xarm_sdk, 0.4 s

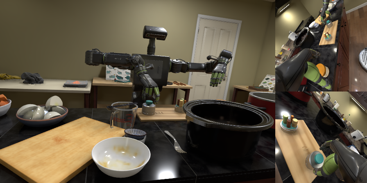R 513 -130 89, 0 0 -100, 86 50 0, 70, tips 15 5 124, 24 89 125, 7 91 125, -10 40 66, -22 39 59. L 378 358 171, 0 0 -100, -64 77 0, 96, tips 15 12 123, 21 -106 124, 4 -106 125, -13 -107 122, -28 -104 102. Base. Camera 1348 -400 325, -95 23 -22, 21 97 8
right.set_servo_cartesian([513.5, -130.3, 89.1, -179.9, -0.1, 120.2])
right.set_gripper_position(616)
right.move_thumb(14.8, 5.4, 124.2)
right.move_index(24.0, 88.9, 125.3)
right.move_middle(6.5, 91.3, 125.0)
right.move_ring(-10.2, 39.9, 66.2)
right.move_little(-21.7, 39.2, 59.3)
left.set_servo_cartesian([378.1, 358.0, 170.9, -180.0, -0.1, -140.1])
left.set_gripper_position(850)
left.move_thumb(15.0, 12.0, 123.1)
left.move_index(21.1, -105.7, 124.2)
left.move_middle(4.0, -106.2, 125.3)
left.move_ring(-12.6, -106.9, 121.5)
left.move_little(-28.1, -104.4, 102.2)
base.move(0.0, 0.0, 0.0)

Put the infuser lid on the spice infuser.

right.set_servo_cartesian([513.0, -129.7, 81.3, -180.0, -0.1, 120.2])
right.set_gripper_position(498)
right.move_thumb(15.3, 13.8, 124.2)
right.move_index(23.9, 80.7, 125.4)
right.move_middle(6.0, 82.9, 125.0)
right.move_ring(-10.2, 39.9, 66.3)
right.move_little(-21.2, 39.2, 58.6)
left.set_servo_cartesian([378.1, 358.1, 170.9, -180.0, -0.1, -140.1])
base.move(0.0, -0.1, 0.0)
